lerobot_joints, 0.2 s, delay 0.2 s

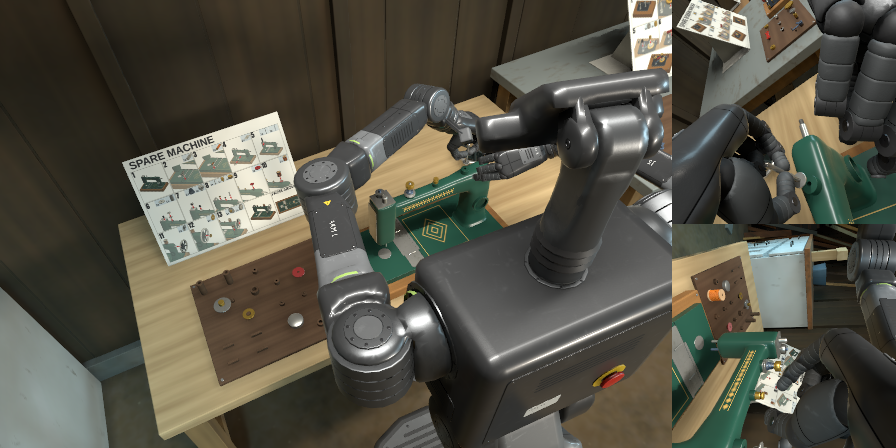R joints 7 62 -7 122 -74 53 85, 400 -213 280, 66 32 -68, -27 94 19, 10, tips 15 29 124, 15 64 125, 6 43 75, -10 40 66, -22 39 59. L joints 83 -7 -84 59 94 -52 -21, 481 -225 266, 3 -8 -100, -14 99 -8, 0, tips 18 -36 106, 19 -52 108, 7 -45 62, -10 -42 56, -22 -42 51. Torso joints 376. Base. Camera -245 318 1036, 64 -18 -75, -36 -93 -8
{"right_j1.pos": 7.5, "right_j2.pos": 62.0, "right_j3.pos": -7.1, "right_j4.pos": 121.6, "right_j5.pos": -74.0, "right_j6.pos": 52.6, "right_j7.pos": 85.0, "right_grip.pos": 10, "right_thumb_x.pos": 14.8, "right_thumb_y.pos": 29.2, "right_thumb_z.pos": 124.4, "right_index_x.pos": 15.3, "right_index_y.pos": 64.5, "right_index_z.pos": 125.3, "right_middle_x.pos": 6.3, "right_middle_y.pos": 43.4, "right_middle_z.pos": 74.6, "right_ring_x.pos": -9.8, "right_ring_y.pos": 39.9, "right_ring_z.pos": 65.8, "right_little_x.pos": -21.7, "right_little_y.pos": 39.3, "right_little_z.pos": 59.3, "left_j1.pos": 82.7, "left_j2.pos": -6.7, "left_j3.pos": -84.5, "left_j4.pos": 59.3, "left_j5.pos": 93.5, "left_j6.pos": -51.8, "left_j7.pos": -21.4, "left_grip.pos": 0, "left_thumb_x.pos": 17.9, "left_thumb_y.pos": -36.4, "left_thumb_z.pos": 106.0, "left_index_x.pos": 19.5, "left_index_y.pos": -51.7, "left_index_z.pos": 107.9, "left_middle_x.pos": 6.7, "left_middle_y.pos": -45.2, "left_middle_z.pos": 62.2, "left_ring_x.pos": -10.4, "left_ring_y.pos": -42.4, "left_ring_z.pos": 55.8, "left_little_x.pos": -21.9, "left_little_y.pos": -41.7, "left_little_z.pos": 50.9, "t1.pos": 376.0, "forward.pos": 0.0, "left.pos": 0.0, "turn_left.pos": 0.0}

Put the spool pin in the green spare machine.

{"right_j1.pos": 7.5, "right_j2.pos": 62.0, "right_j3.pos": -7.1, "right_j4.pos": 121.6, "right_j5.pos": -74.1, "right_j6.pos": 52.6, "right_j7.pos": 85.0, "right_grip.pos": 10, "right_thumb_x.pos": 14.7, "right_thumb_y.pos": 29.6, "right_thumb_z.pos": 124.4, "right_index_x.pos": 14.8, "right_index_y.pos": 65.2, "right_index_z.pos": 125.9, "right_middle_x.pos": 6.2, "right_middle_y.pos": 43.3, "right_middle_z.pos": 74.6, "right_ring_x.pos": -9.8, "right_ring_y.pos": 40.2, "right_ring_z.pos": 65.1, "right_little_x.pos": -21.6, "right_little_y.pos": 39.3, "right_little_z.pos": 59.4, "left_j1.pos": 82.2, "left_j2.pos": -6.9, "left_j3.pos": -84.6, "left_j4.pos": 58.9, "left_j5.pos": 93.3, "left_j6.pos": -51.5, "left_j7.pos": -21.7, "left_grip.pos": 0, "left_thumb_x.pos": 18.4, "left_thumb_y.pos": -40.8, "left_thumb_z.pos": 104.2, "left_index_x.pos": 20.1, "left_index_y.pos": -47.9, "left_index_z.pos": 105.1, "left_middle_x.pos": 6.7, "left_middle_y.pos": -45.2, "left_middle_z.pos": 62.1, "left_ring_x.pos": -10.6, "left_ring_y.pos": -42.7, "left_ring_z.pos": 55.5, "left_little_x.pos": -21.5, "left_little_y.pos": -41.7, "left_little_z.pos": 50.9, "t1.pos": 376.0, "forward.pos": -0.1, "left.pos": 0.0, "turn_left.pos": 0.0}
